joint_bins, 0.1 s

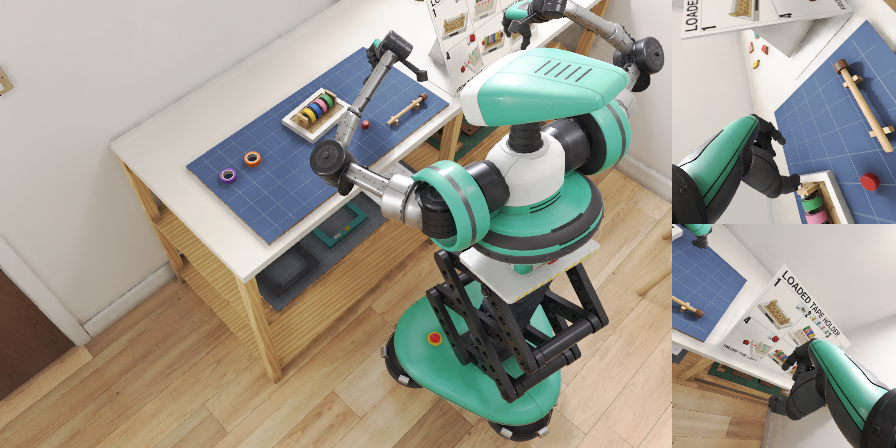R joints 94 70 -35 132 -104 112 -136, 434 -279 1033, 1 -21 -98, 100 0 1, 28, tips 15 17 125, 15 76 125, 6 44 74, -10 40 66, -21 39 59. L joints 93 27 -61 99 49 -89 -7, 619 56 930, 36 42 -83, -58 80 16, 33, tips 15 -14 124, 15 -80 126, 6 -43 74, -10 -40 66, -21 -40 59. Torso joints 132. Base. Camera -451 776 2105, 49 -27 -83, -51 -86 -2

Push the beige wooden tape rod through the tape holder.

128 128 128 128 128 128 128 74 128 128 128 128 128 128 128 128 128 128 128 128 128 128 128 127 128 131 126 138 131 115 89 128 128 128 128 128 128 128 128 128 128 128 128 128 128 128 128 128 128 128
